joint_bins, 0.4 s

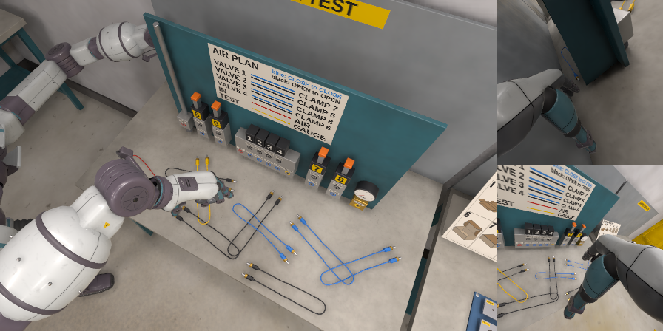R joints 12 135 46 88 111 -67 31, 799 -327 1218, 0 0 -100, 100 0 0, 83, tips 21 -14 152, 22 125 154, 8 54 93. L joints 116 57 -62 83 84 -77 -28, 872 419 875, 3 24 -97, -68 71 16, 119, tips 22 13 152, 30 -129 154, 6 -130 155. Torso joints 231. Base. Camera 833 -643 1949, 13 45 -88, 95 -32 -3

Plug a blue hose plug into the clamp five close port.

128 128 128 128 128 128 128 179 128 128 128 128 128 128 128 128 128 129 115 127 119 122 129 131 255 128 128 128 128 128 128 128 128 128 128 128 128 128
